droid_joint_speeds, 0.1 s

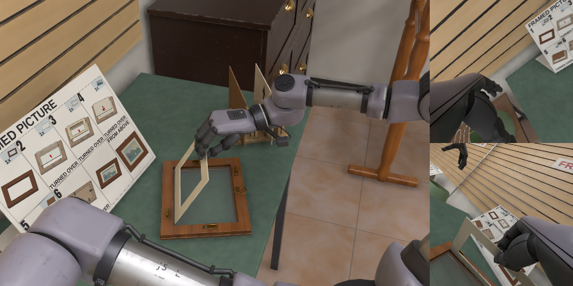R joints 1 2 85 67 -34 -74, 542 -150 988, 52 27 -81, 66 46 59, 0, tips 15 42 125, 21 55 126, 5 53 125, -11 50 122, -29 51 109. L joints 22 23 85 23 -70 -2, 593 425 1119, 0 0 -100, -100 0 0, 96, tips 15 12 123, 26 -105 124, 5 -106 125, -16 -106 122, -40 -102 103. Torso joints 713. Camera 247 604 1667, 26 -74 -62, -94 -33 -1

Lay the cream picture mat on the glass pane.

[-0.02, 0.01, 0.00, 0.08, 0.05, -0.18, 1.00, 0.000, 0.000, 0.000, 0.000, 0.000, 0.000, 0.000, 0.000, 0.000, 0.000, 0.000, 0.000, 0.000, 0.000, 0.000, -0.01, 0.00, 0.01, 0.00, 0.00, 0.00, 0.00, 0.000, 0.000, 0.000, 0.000, 0.000, 0.000, 0.000, 0.000, 0.000, 0.000, 0.000, 0.000, 0.000, 0.000, 0.000, 0.000]
